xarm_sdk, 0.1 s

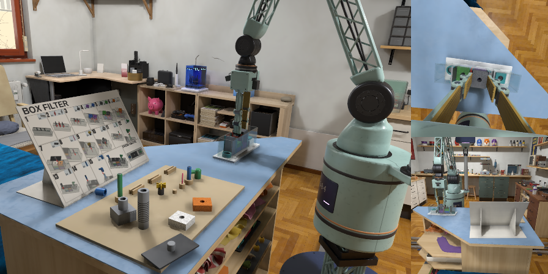R 412 -295 117, 0 -1 -100, -61 -80 0, 46. Base. Camera 751 1014 465, -14 -95 -29, -99 13 6
arm.set_servo_cartesian([411.7, -294.7, 117.1, 179.8, -0.4, -37.3])
arm.set_gripper_position(220)
base.move(0.0, 0.0, 0.0)

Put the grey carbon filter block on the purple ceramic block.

arm.set_servo_cartesian([411.2, -294.6, 116.9, 179.8, -0.4, -37.3])
arm.set_gripper_position(161)
base.move(0.1, 0.1, 0.0)
